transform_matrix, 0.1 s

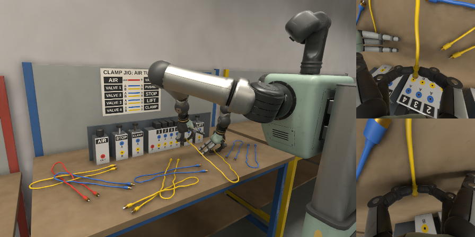R 573 -76 0, 26 0 -97, 20 98 6, 6, tips 0 -15 127, 23 102 129, 0 9 129, -23 100 131. L 585 136 112, 20 -34 -92, 10 94 -32, 6, tips 0 14 128, 23 -103 129, 0 -11 130, -23 -103 129. Base. Camera -314 812 527, 80 -54 -25, -55 -83 4
right matrix: -0.945 0.198 0.261 0.573 0.206 0.979 0.001 -0.076 -0.255 0.055 -0.965 0.000; gripper: 0.006; thumb: 0.000 -0.015 0.127; index: 0.023 0.102 0.129; middle: 0.000 0.009 0.129; ring: -0.023 0.100 0.131
left matrix: -0.974 0.104 0.203 0.585 0.030 0.940 -0.340 0.136 -0.226 -0.325 -0.918 0.112; gripper: 0.006; thumb: 0.000 0.014 0.128; index: 0.023 -0.103 0.129; middle: 0.000 -0.011 0.130; ring: -0.023 -0.103 0.129
base: 0.000 0.000 0.000

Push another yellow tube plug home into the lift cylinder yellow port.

right matrix: -0.945 0.198 0.261 0.573 0.206 0.979 0.003 -0.076 -0.255 0.057 -0.965 -0.002; gripper: 0.000; thumb: 0.000 0.002 0.117; index: 0.023 0.104 0.129; middle: 0.000 -0.018 0.108; ring: -0.023 0.105 0.126
left matrix: -0.973 0.073 0.219 0.629 -0.006 0.941 -0.339 0.138 -0.230 -0.331 -0.915 0.090; gripper: 0.000; thumb: 0.000 -0.003 0.116; middle: 0.000 0.016 0.109; ring: -0.023 -0.104 0.127
